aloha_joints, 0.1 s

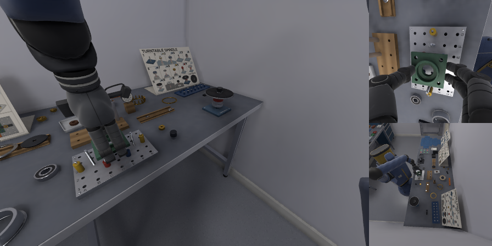R joints 143 8 -91 126 -59 31 4, 415 194 73, 19 13 -97, -78 -58 -22, 68, tips 0 -46 176, 15 44 178, -15 45 178. Torso joints 282. Base. Head -3 34. Camera 142 -6 316, 83 -4 -56, -5 -100 0
[2.501, 0.132, -1.589, 2.196, -1.033, 0.549, 0.064, 0.45, 0.000, -0.046, 0.176, 0.015, 0.044, 0.178, -0.015, 0.045, 0.178, 0.282, 0.000, 0.000, 0.000, -0.053, 0.594]

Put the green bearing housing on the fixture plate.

[2.497, 0.131, -1.592, 2.203, -1.028, 0.537, 0.068, 0.35, 0.000, -0.025, 0.172, 0.015, 0.027, 0.175, -0.015, 0.028, 0.175, 0.282, 0.000, 0.000, 0.000, -0.053, 0.594]
